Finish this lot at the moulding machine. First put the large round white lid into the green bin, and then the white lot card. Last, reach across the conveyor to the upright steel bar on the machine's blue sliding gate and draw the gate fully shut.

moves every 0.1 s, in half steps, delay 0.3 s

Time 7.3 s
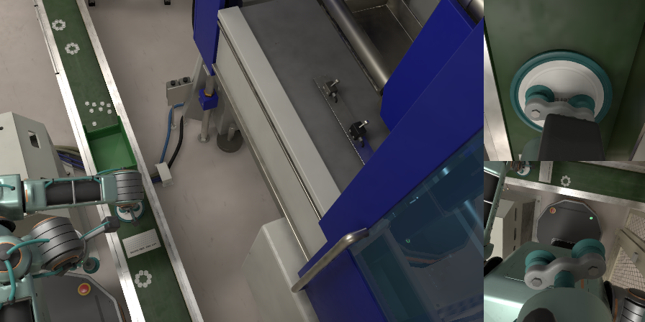C561 R446733321503599515574508433040e450692242 L442928426497598518598500520000e453803391

L497410507506502482500e516426490
L498402509507502476500e512424491
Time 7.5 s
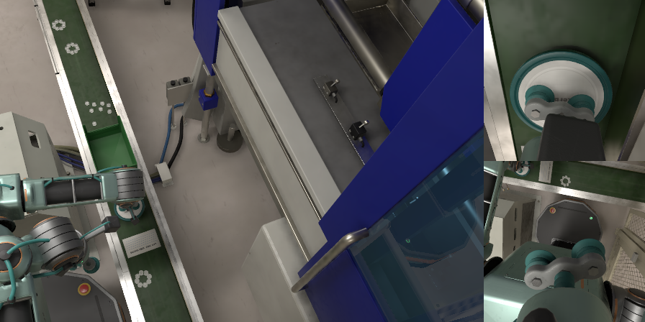C561 R446733321503599515574508433040e450692242 L442923426498598518598498519000e455799391

L497398513510502471500
L491408523511502475500
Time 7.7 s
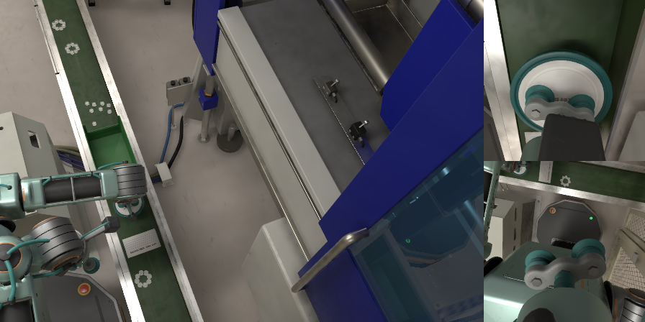C561 R446733321503599515574508433040e450692242 L442911427506598520598490518000e457788390

L486426538510500481500
L478450558508498492500
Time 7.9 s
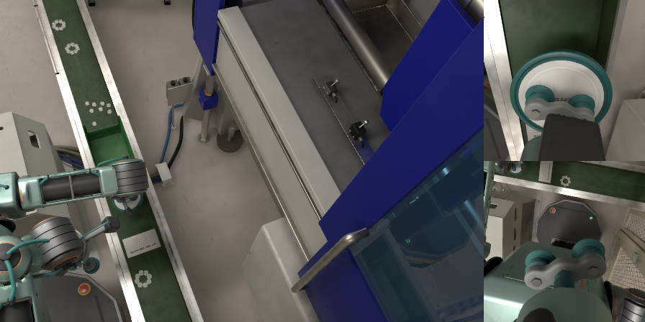C561 R446733321503599515574508433040e450692242 L442902427514597522597482517000e458784390

L470472575507498505500
L463488588507498513500e485504540
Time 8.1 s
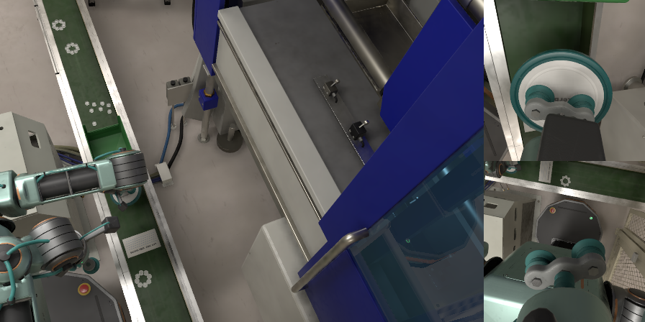C561 R446733321503599516574508433040e450692242 L441893430522594525595473516000e457776392

L460500597508496517500e484516538
L459504601508496519500e483522541
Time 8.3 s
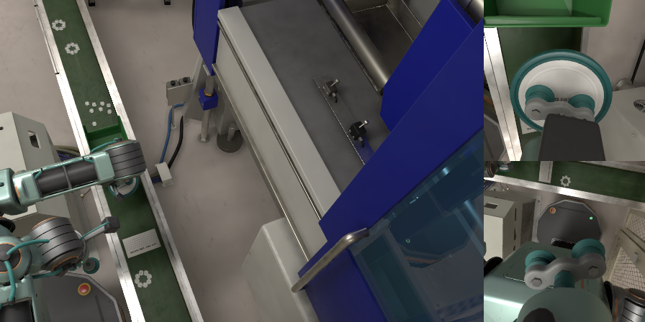C561 R446733321503599516574508433040e450692242 L437888440522593528595472516000e454771400

L459502601509496521500e483522541
L459504599507496521500e480524539
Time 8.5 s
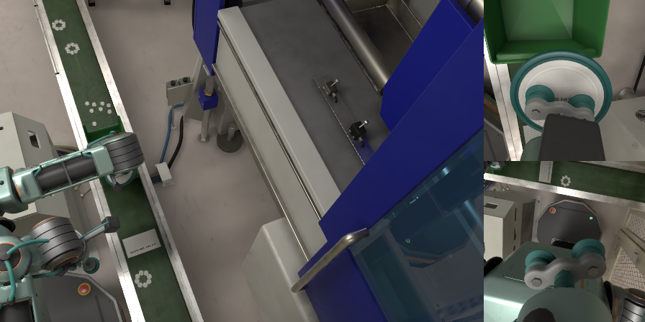C561 R446733321503599516574508433040e450693242 L432888450516594530596478516000e452772404

L458504598506496519500e476530538
L463502588508496517500
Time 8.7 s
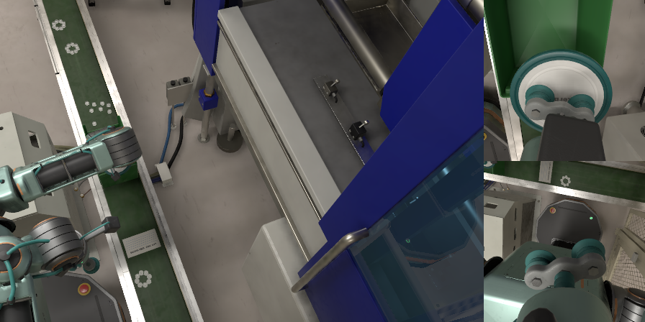C561 R446733321503599516574508433040e450692242 L428888462509594532597485517000e450774409

L469502573507496515500
L479502552505498511500
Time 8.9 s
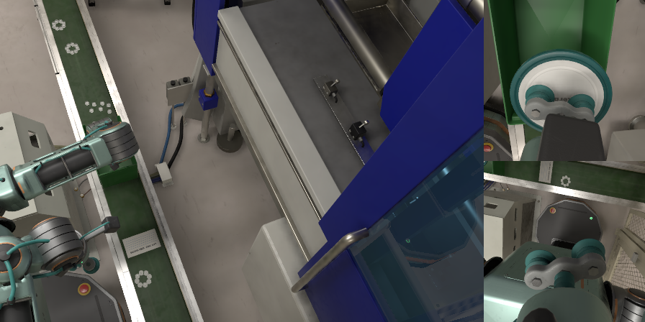C561 R446733321503599516574508433040e450693242 L424888470503594533598490518000e448776412

L487502534504500507500
L493500516
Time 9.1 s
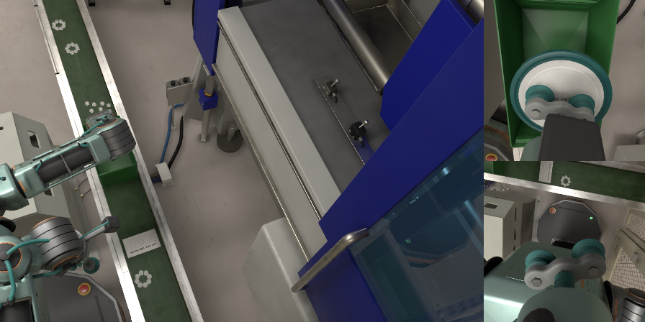C561 R446733321503599516574508433040e450693242 L419888481495593535598497520000e444780418

hold
hold
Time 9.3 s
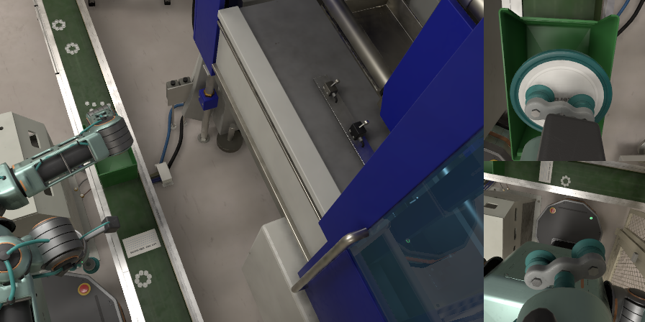C561 R446733321503599516574508433040e450693242 L418889485493593536598500520000e443781420

L500506500498500498500
L500514502491500498500
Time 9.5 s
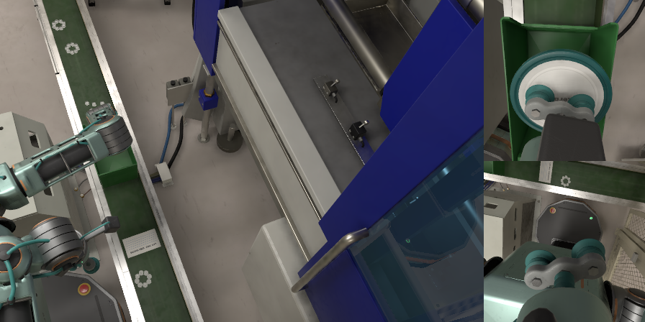C561 R446733321503599516574508433040e450693242 L417889485492593536598500520000e443781420

L498524502483500496500
L496534501476500495500
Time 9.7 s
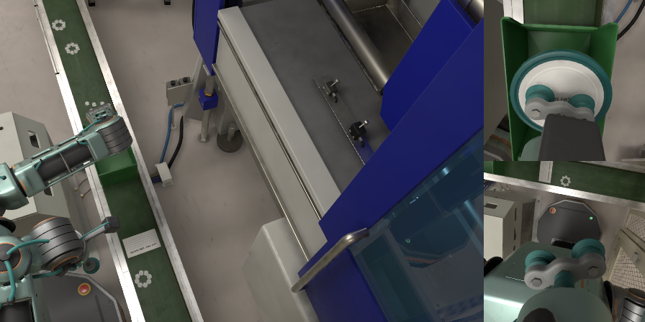C561 R446733321503599516574508433040e450693242 L417889485493593535598500520000e442781421

L496546501481502496500
L498558502487500497500
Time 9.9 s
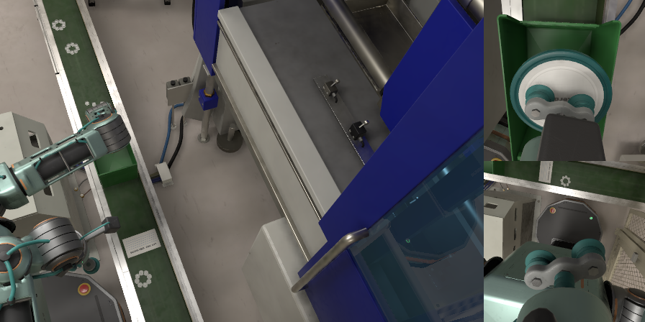C561 R446733321503599516574508433040e450693242 L417892485494596528598500520000e439783424

L498568502495500497500
L498574500e479568505
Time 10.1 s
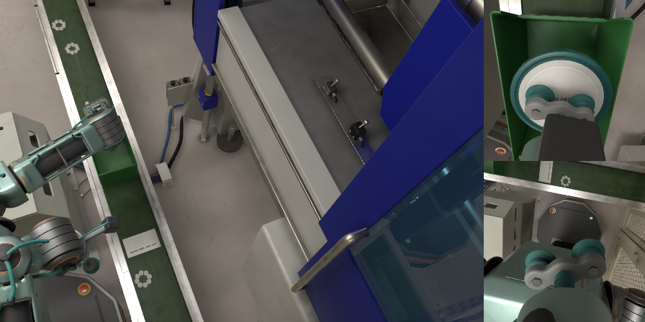C561 R446733321503599516574508433040e450693242 L417897485496598520598500519000e435786428

L500578500e477572499
L500576500e473570500
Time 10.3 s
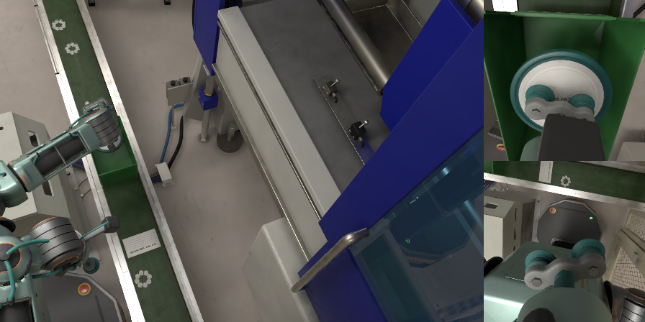C561 R446733321503599516574508433040e450693242 L417904486496599517598500520000e431792431

L500568500e473560498
L500554498e477552499
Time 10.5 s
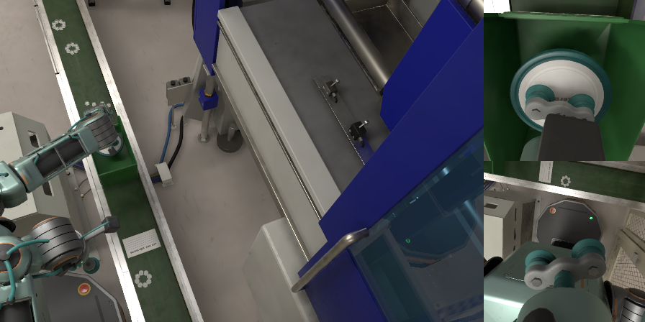C561 R446733321503599516574508433040e450693242 L417913486497599517598500519000e428800431

L500538500e483538498
L500524500e489526498
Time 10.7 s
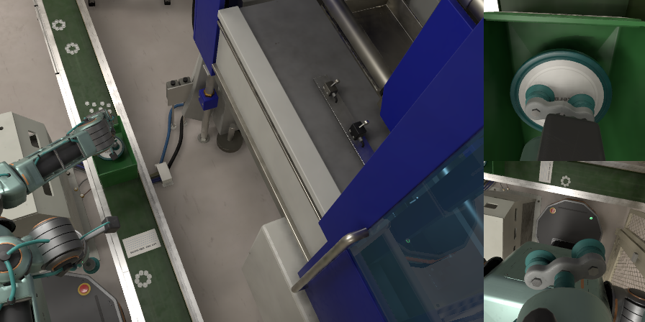C561 R446733321503599516574508433040e450692242 L417919486496599517598500519000e426804431

L500514500e494516499
L500510500e496510499
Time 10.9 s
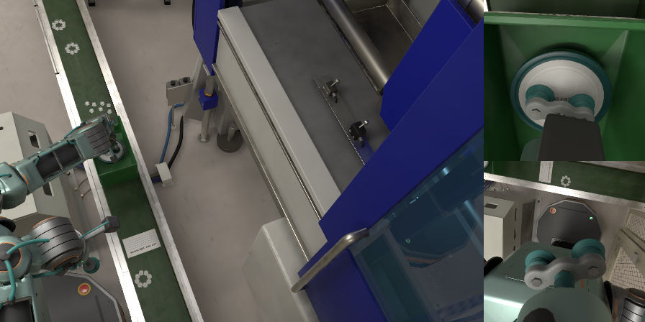C561 R446733321503599516574508433040e450693242 L417925485497598517598500519000e422812431

Le500506500
hold
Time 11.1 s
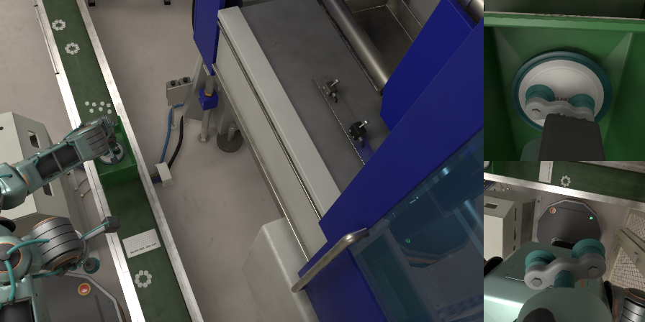C561 R446733321503599516574508433040e450693242 L417927485497598517598500519000e421812431

hold
L500502500500500500530
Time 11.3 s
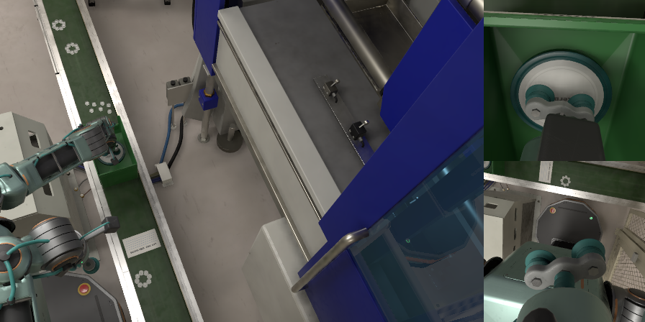C561 R446733321503599516574508433040e450692242 L417927485497598517598500519000e421813431

L500500500
L498492500
L498480500504500499500
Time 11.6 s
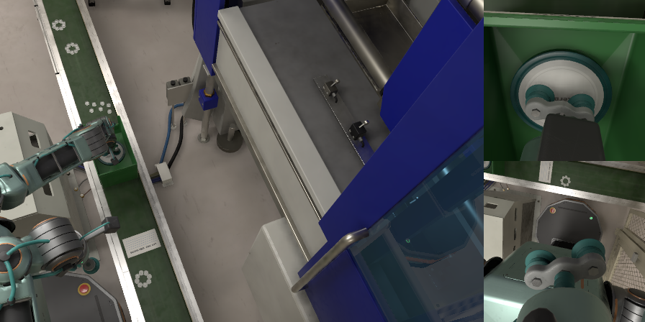C561 R446733321503599516574508433040e450692242 L417927485497598517598500519000e421813431

L502458500506500501500
L502436498509500502500
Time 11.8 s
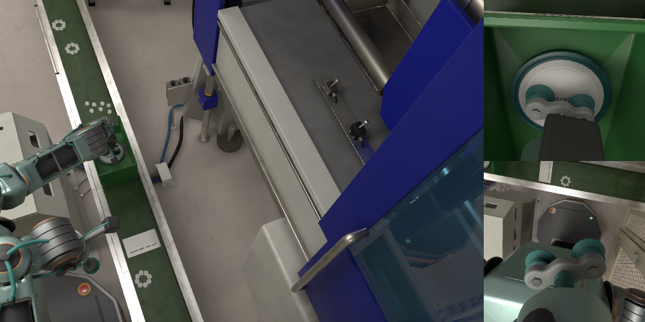C561 R446733321503599516574508433040e450692242 L417927485497599516598500519040e421812431

L503420495514500497500e557430479
L506410488517500492500e558424475
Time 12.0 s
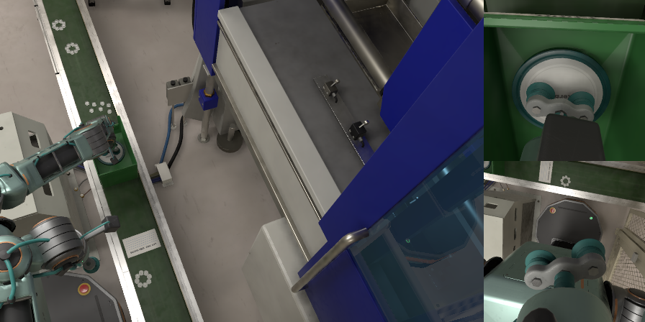C561 R446733321503599515574508433040e450692242 L416924485497598518598500520040e425808430

L508408480517502486500e551418472
L510414473518502482500
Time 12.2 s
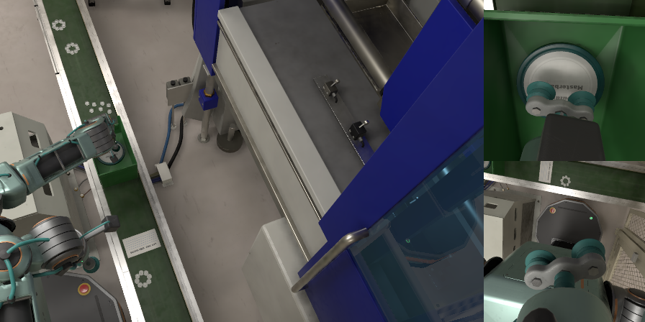C561 R446733321503599515574508433040e450693242 L417916485497597522598499519040e431800428

L514426462518502480500
L519440449514504478500
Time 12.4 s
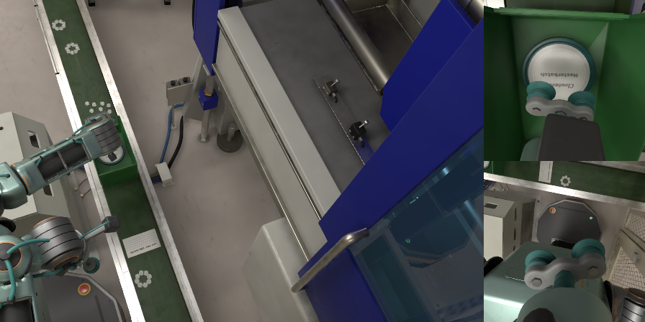C561 R446733321503599515574508433040e450693242 L418906483501596529598493519040e437791425

L526458433506504482500
L533476419499502486500e530470460
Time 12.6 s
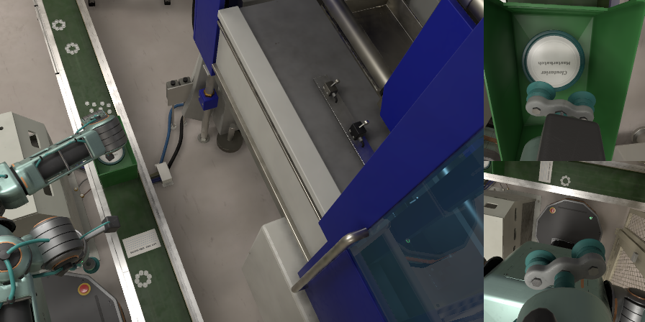C561 R446733321503599515574508433040e450693242 L419897480509593535597484517040e440783423

L537490408494502491500
L537500401492502494500
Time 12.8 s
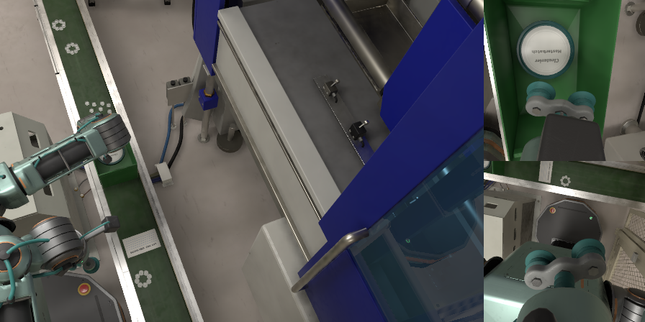C561 R446733321503599515574508433040e450693242 L421890474516590539596476515040e443778420

L537504401492502494500
L537508401490502494500e527492449
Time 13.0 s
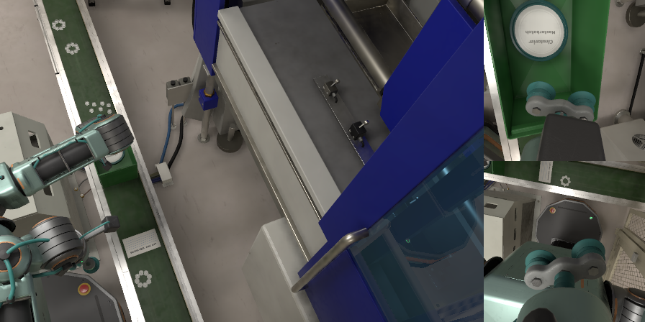C561 R446733321503599515574508433040e450692242 L425888464521590538595472514040e447775414

L537516401488502492500e525502447
L538522403488502492500e523510450
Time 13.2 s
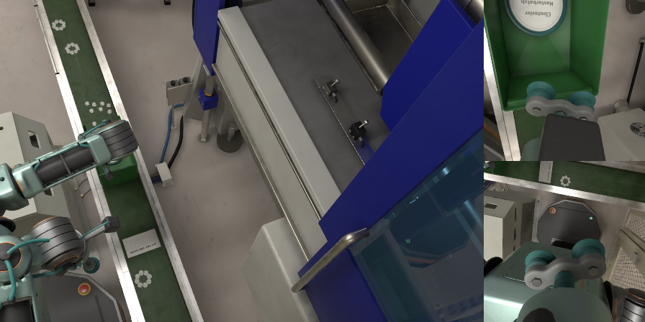C561 R446733321503599515574508433040e450692242 L428888456523590536594471514040e448774412

L536530404488502494500
L534536406488504494500
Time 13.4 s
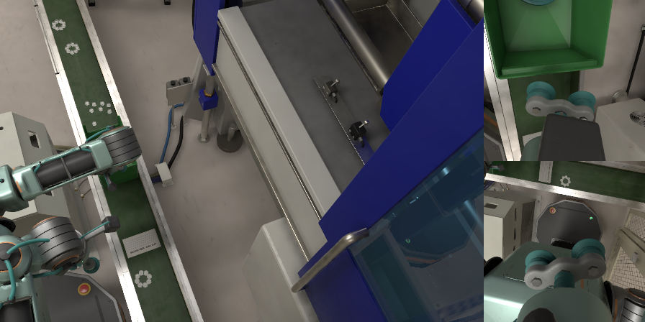C561 R446733321503599515574508433040e450692242 L434890442526591532594468515040e453774403

L536538406490504494500
L537538408490502494500
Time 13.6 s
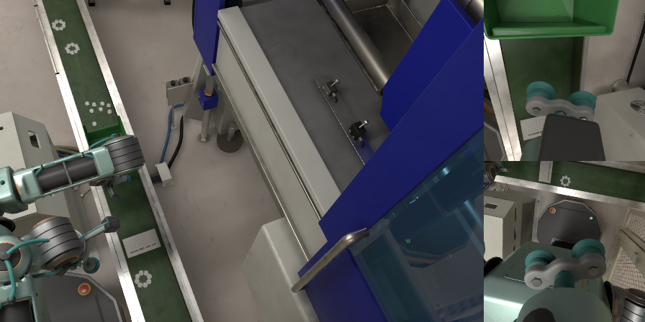C561 R446733321503599515574508433040e450692242 L437892434528591529593466515040e454774400

L536538404488502492500e504520483
L533536409488502494500
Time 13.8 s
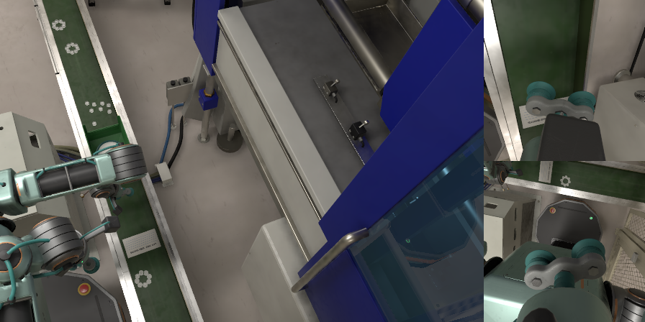C561 R446733321503599515574508433040e450692242 L442897421531592524592465515040e457778392

L531532419490502494500e502524483
L525528429491502496500e497518507
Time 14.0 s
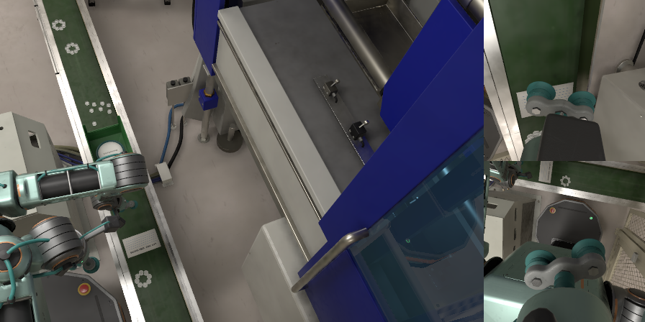C561 R446733321503599515574508433040e450692242 L446901410534592520592463516040e458780389

L520520450493502497500
L512512471495502497500
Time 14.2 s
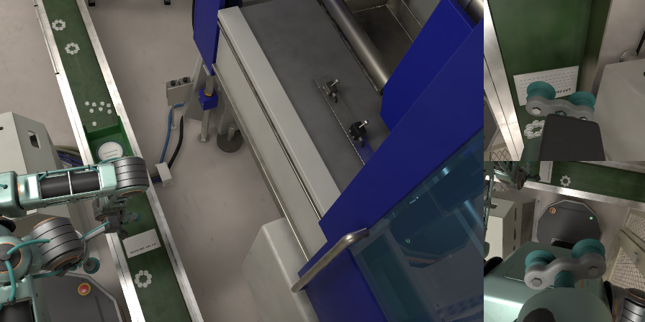C561 R446733321503599515574508433040e450692242 L450905400536592516591462517040e458783387

L505506485
hold
